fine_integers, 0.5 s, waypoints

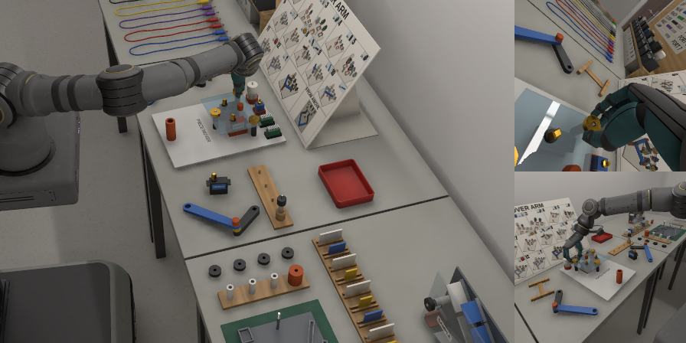R 567 180 66, 0 0 -100, 14 99 0, 17, tips 13 21 104, 19 53 106, 3 49 105. Camera 353 -1159 1134, 14 69 -71, 99 -16 4
56669,17994,6584,2136,31298,-67,1747,1328,2113,10416,1876,5339,10573,273,4901,10544

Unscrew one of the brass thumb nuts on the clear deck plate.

56590,17904,6434,-1280,31431,-59,344,1388,3340,10097,1721,4219,10183,341,4356,10348
